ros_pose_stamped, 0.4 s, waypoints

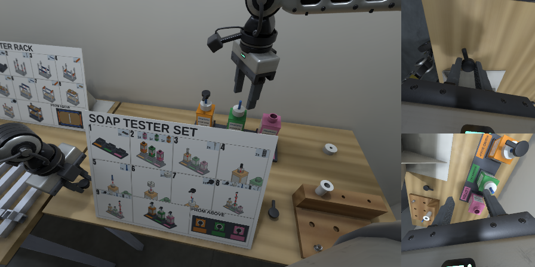R 440 -239 253, 0 0 -100, 100 1 0, 60. L 435 224 59, 6 -10 -99, 79 -60 11, 26. Base. Head -17 49. Camera 115 -23 536, 63 -20 -75, -30 -96 0
right_pose: {position: {x: 0.4398, y: -0.2394, z: 0.2535}, orientation: {x: -0.703, y: -0.712, z: 0.000, w: 0.003}}
right_gripper: {position: 0.0600}
left_pose: {position: {x: 0.4350, y: 0.2236, z: 0.0587}, orientation: {x: 0.894, y: 0.445, z: 0.002, w: 0.060}}
left_gripper: {position: 0.0264}
base: {forward: 0.0000, left: 0.0000, turn_left: 0.000}
head: {pan: -0.301, tilt: 0.850}

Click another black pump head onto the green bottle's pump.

right_pose: {position: {x: 0.4397, y: -0.2394, z: 0.2536}, orientation: {x: -0.702, y: -0.712, z: 0.000, w: 0.003}}
left_pose: {position: {x: 0.4396, y: 0.2256, z: 0.1562}, orientation: {x: 0.697, y: 0.714, z: 0.020, w: 0.059}}
left_gripper: {position: 0.0164}
